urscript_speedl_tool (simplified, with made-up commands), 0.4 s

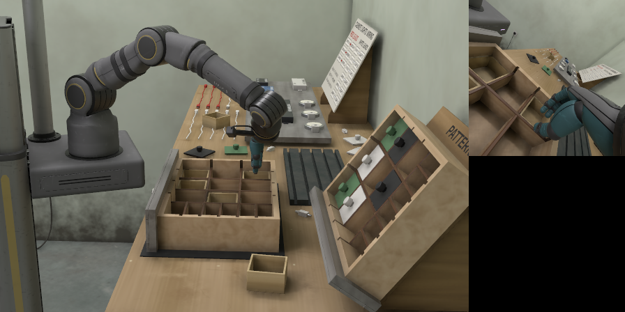R 58 506 1422, -6 99 11, 5 -10 99, 20, tips 13 23 105, 18 55 106, 4 55 105. Base. Camera 593, 0 32 95, 100 -1 0

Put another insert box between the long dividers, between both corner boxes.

speedl(in_tool([0.002, 0.010, -0.027, 0.01, -0.02, -0.07]), a=5)
rq_move(192)
set_thumb([0.000, 0.000, 0.000])
set_index([0.000, 0.000, 0.000])
set_middle([0.000, 0.000, 0.000])
set_base([0.000, 0.000, 0.000])
